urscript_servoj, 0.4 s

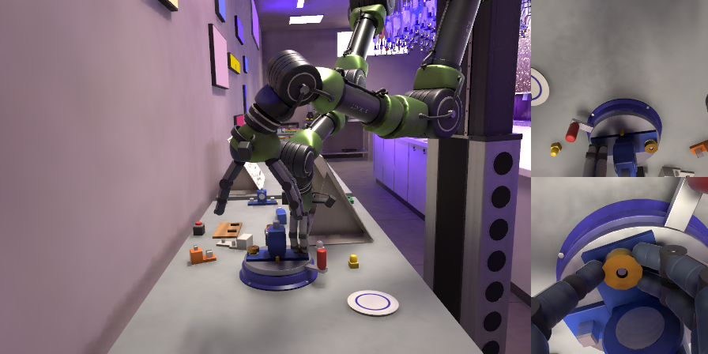R joints -44 36 34 -11 -108 -16, 448 108 73, 0 0 -100, 50 87 0, 20, tips 0 -19 145, 12 18 146, -12 19 146. L joints 16 16 93 28 -80 136, 600 320 233, 0 0 -100, 86 -50 0, 126, tips 0 75 145, 12 -74 147, -12 -74 147. Torso joints 842. Base. Camera 743 989 415, -23 -96 -18, -97 24 -4
servoj([-0.7707, 0.6251, 0.5921, -0.1899, -1.8881, -0.2757]) # right
rq_move(215) # right
set_thumb([0.000, -0.019, 0.145]) # right
set_index([0.012, 0.018, 0.146]) # right
set_middle([-0.012, 0.019, 0.146]) # right
servoj([0.2851, 0.2779, 1.6217, 0.4935, -1.3981, 2.3688]) # left
rq_move(0) # left
set_thumb([0.000, 0.075, 0.145]) # left
set_index([0.012, -0.074, 0.147]) # left
set_middle([-0.012, -0.074, 0.147]) # left
set_torso([0.842])
set_base([0.000, 0.000, 0.0000])

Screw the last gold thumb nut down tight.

servoj([-0.7716, 0.6250, 0.5922, -0.1892, -1.8882, -0.2751]) # right
rq_move(197) # right
set_thumb([0.000, -0.024, 0.146]) # right
set_index([0.012, 0.023, 0.147]) # right
set_middle([-0.012, 0.024, 0.147]) # right
